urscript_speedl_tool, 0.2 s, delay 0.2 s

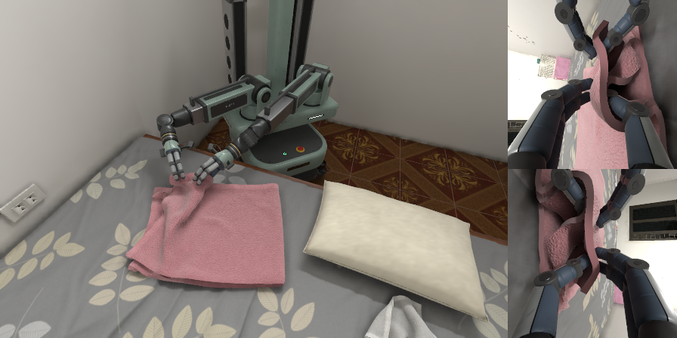R -260 688 608, 36 31 -88, 5 -95 -31, 4, tips 0 -12 145, 12 10 146, -12 9 146. L -187 687 591, -71 25 -65, 2 94 35, 1, tips 0 12 146, 12 -5 147, -12 -8 148. Camera 775, 1 73 69, 100 -1 0

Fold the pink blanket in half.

speedl(in_tool([-0.003, -0.016, 0.002, 0.07, -0.02, 0.09]), a=5) # right
rq_move(205) # right
set_thumb([0.000, -0.004, 0.001]) # right
set_index([0.000, 0.010, 0.001]) # right
set_middle([0.000, 0.009, -0.002]) # right
speedl(in_tool([-0.002, 0.005, 0.001, 0.00, 0.00, 0.00]), a=5) # left
rq_move(255) # left
set_thumb([0.000, 0.000, 0.000]) # left
set_index([0.000, 0.000, 0.000]) # left
set_middle([0.000, 0.000, 0.000]) # left
